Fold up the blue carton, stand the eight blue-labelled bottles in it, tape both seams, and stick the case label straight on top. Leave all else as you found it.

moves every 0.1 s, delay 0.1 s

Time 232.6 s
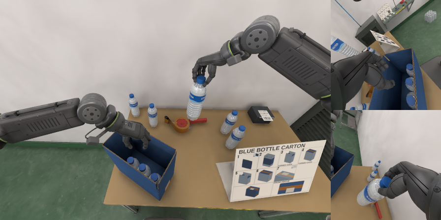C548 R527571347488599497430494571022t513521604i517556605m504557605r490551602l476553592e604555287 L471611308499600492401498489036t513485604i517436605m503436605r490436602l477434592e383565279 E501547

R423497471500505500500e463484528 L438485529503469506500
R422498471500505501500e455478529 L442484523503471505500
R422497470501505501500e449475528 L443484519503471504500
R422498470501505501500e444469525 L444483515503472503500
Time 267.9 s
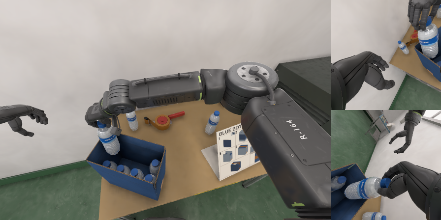C548 R442601321489597523401487504023t513520604i518555605m504557605r490551602l477552592e545549309 L393592314500600500478500403036t512485604i518436606m504436605r490436603l477434592e372546218 E501547

R498559497e496575491
R498560496e495571486
R498562495e494562483
R498563496e493554481
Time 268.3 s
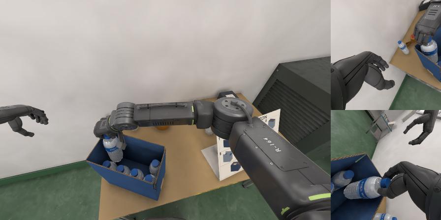C548 R441620321488597523401487504023t513520605i518555605m504557605r490551602l477552592e544572306 L393592313500600500478500403036t512485604i518436606m504436605r490436603l477434592e372545218 E501547

R499561496e493550478
R500557497e493542479
R501546497
R501534497
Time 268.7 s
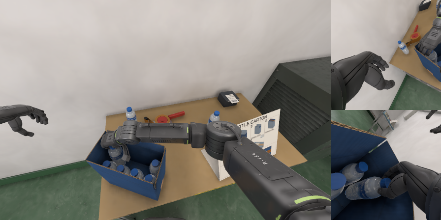C548 R440641321488597523401487504023t513520605i518555605m504557605r490551602l477552592e542589300 L393592314500600500478500403036t512485604i518436606m504436605r490436603l477434592e372545218 E501547

R500524498
R500518498e495513491
R500512499
hold
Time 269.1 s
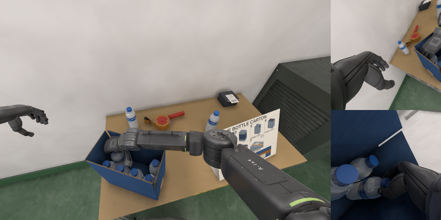C548 R440650320488597523401487504023t514520605i518555605m504557605r490551602l477552592e540595296 L393592314500600500478500403036t512485604i518436606m504436605r490436603l477434592e371545219 E501547

hold
Rt500517495m499492496
hold
hold
